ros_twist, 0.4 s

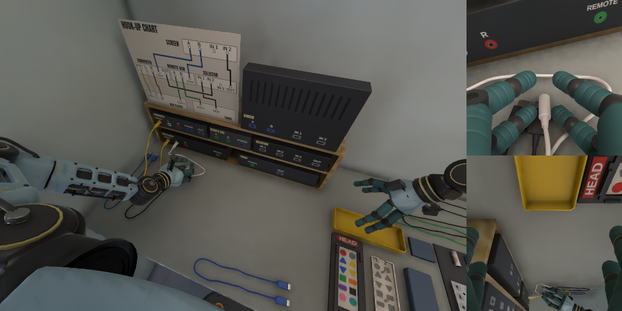R 515 -192 922, -4 50 -87, -100 -8 0, 112, tips 19 -66 131, 19 66 131, -19 66 131, -19 -66 131. L 459 400 838, 86 5 -51, -6 -98 -19, 13, tips 19 15 131, 19 -15 131, -19 -15 131, -19 15 131. Base. Head 26 49. Camera 124 35 1430, 59 29 -75, 43 -90 0

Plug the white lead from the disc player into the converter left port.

right_twist: {linear: {x: 0.000, y: 0.000, z: 0.000}, angular: {x: 0.00, y: 0.00, z: 0.00}}
right_gripper: {position: 0.112}
right_thumb: {thumb_x: 0.000, thumb_y: 0.000, thumb_z: 0.000}
right_index: {index_x: 0.000, index_y: 0.000, index_z: 0.000}
right_middle: {middle_x: 0.000, middle_y: 0.000, middle_z: 0.000}
right_ring: {ring_x: 0.000, ring_y: 0.000, ring_z: 0.000}
left_twist: {linear: {x: 0.000, y: 0.000, z: 0.003}, angular: {x: 0.00, y: 0.00, z: 0.00}}
left_gripper: {position: 0.003}
left_thumb: {thumb_x: 0.000, thumb_y: -0.011, thumb_z: 0.000}
left_index: {index_x: 0.000, index_y: 0.013, index_z: 0.000}
left_middle: {middle_x: 0.000, middle_y: 0.013, middle_z: 0.000}
left_ring: {ring_x: 0.000, ring_y: -0.011, ring_z: 0.000}
cmd_vel: {linear: {x: 0.000, y: 0.000}, angular: {z: 0.000}}
head: {pan: 0.00, tilt: 0.00}
